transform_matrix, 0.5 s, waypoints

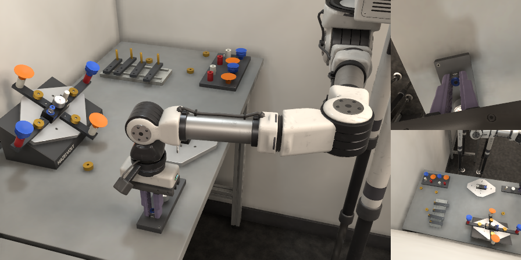R 586 445 894, 0 0 -100, 100 0 0, 13. Base. Camera 289 1085 1573, 25 -79 -56, -96 -29 -1
matrix: -0.003 1.000 0.001 0.586 1.000 0.003 -0.001 0.445 -0.001 0.001 -1.000 0.894; gripper: 0.013
base: 0.000 0.000 0.000

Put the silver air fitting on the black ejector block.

matrix: -0.004 1.000 0.001 0.588 1.000 0.004 -0.001 0.428 -0.001 0.001 -1.000 0.928; gripper: 0.000
